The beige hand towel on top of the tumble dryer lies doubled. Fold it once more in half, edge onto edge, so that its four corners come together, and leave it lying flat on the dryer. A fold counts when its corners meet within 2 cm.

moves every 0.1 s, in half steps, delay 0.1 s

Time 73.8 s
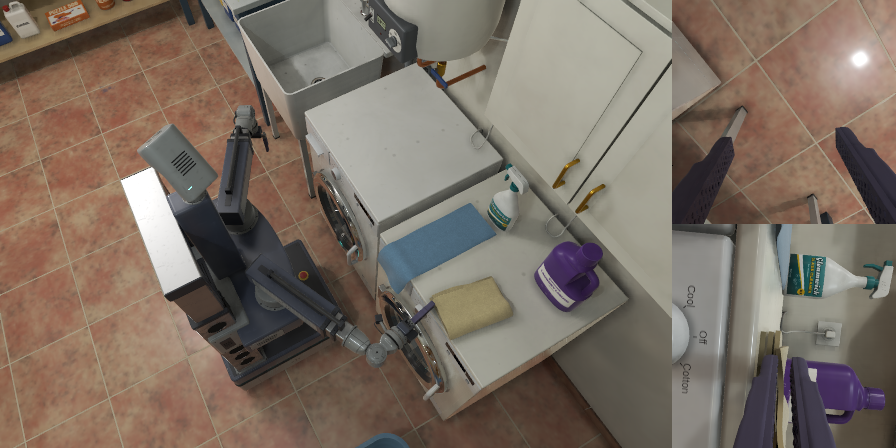C562 R560873378575504567503400503010e494870351 L389933580500600500400500502080e389870555

R504498501
R503498500
R503500500500500500497
R500500500
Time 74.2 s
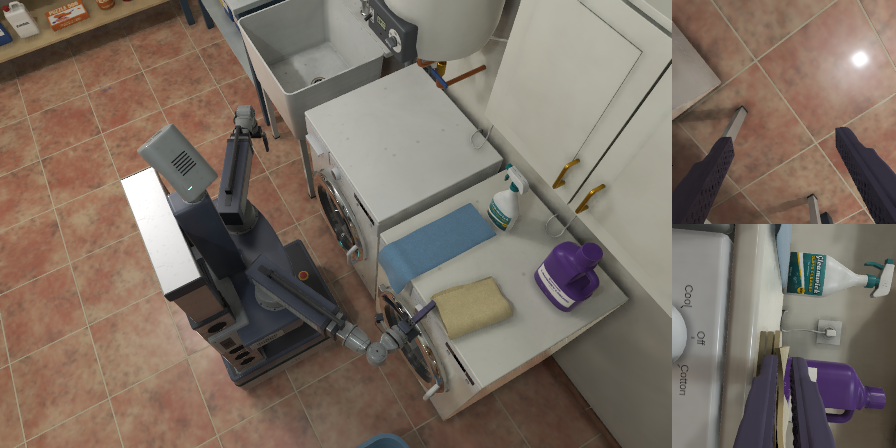C562 R561873378575504566503400502010e494870352 L389933580500600500400500502080e389870555

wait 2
R500498500500500500504
hold
R501498501500500500497
R501500501
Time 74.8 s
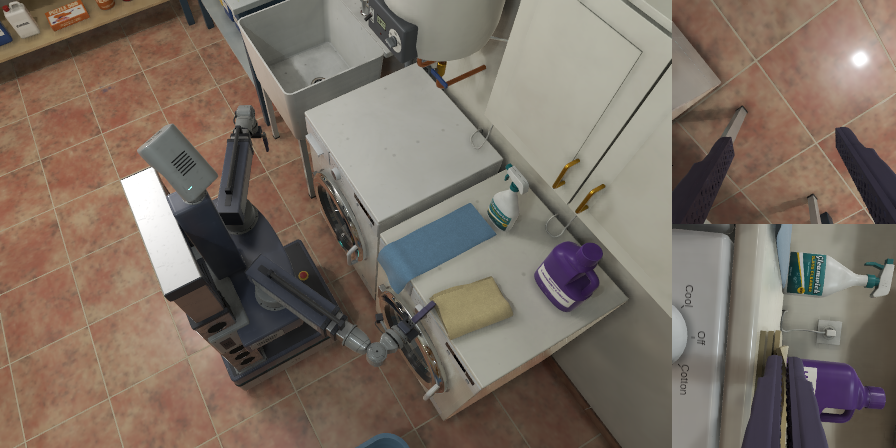C562 R561873378575504566503400502004e494870352 L389933580500600500400500502080e389870555

hold
R500500500500500500497
hold
hold
